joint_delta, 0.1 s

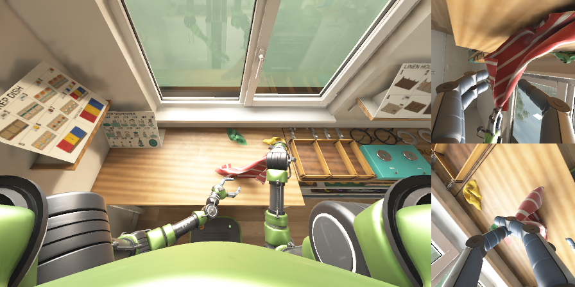R joints 5 -16 130 -26 -59 -152, 463 -318 1103, 29 -18 -94, -81 49 -34, 0, tips 0 11 138, 12 -6 143, -12 17 144. L joints -60 -17 81 -98 -39 9, 351 -118 930, 45 -83 -34, 88 48 0, 50, tips 0 34 145, 12 -33 147, -12 -33 146. Torso joints 817. Base. Head 0 58. Camera 100 -1 1808, 53 0 -85, 0 -100 0

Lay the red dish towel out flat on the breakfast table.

Rt500514490i500484490m500489496 L520520483493548482492t500497500i500503500m500503500 B500500500
